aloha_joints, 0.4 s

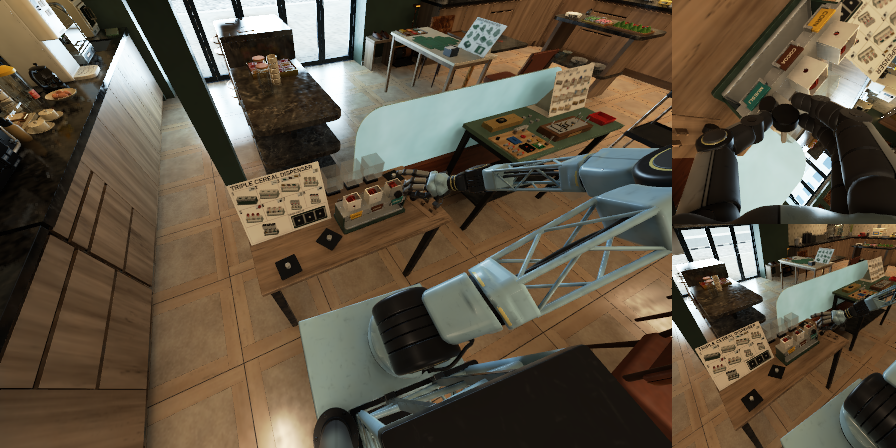R joints 91 55 52 112 19 30 -128, 599 -351 219, 60 47 -65, 28 64 72, 33, tips 0 -27 176, 30 18 176, 0 29 179, -30 95 176. Torso joints 555. Base. Camera 10 181 938, 57 -18 -80, -30 -96 0
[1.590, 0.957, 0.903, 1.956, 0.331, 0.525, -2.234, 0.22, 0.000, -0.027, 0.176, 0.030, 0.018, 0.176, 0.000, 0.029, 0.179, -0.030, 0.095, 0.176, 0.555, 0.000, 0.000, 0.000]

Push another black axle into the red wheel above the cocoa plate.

[1.583, 1.021, 0.915, 1.905, 0.291, 0.701, -2.270, 0.12, 0.000, -0.017, 0.173, 0.030, 0.016, 0.176, 0.000, 0.015, 0.175, -0.030, 0.096, 0.176, 0.555, 0.000, 0.000, 0.000]
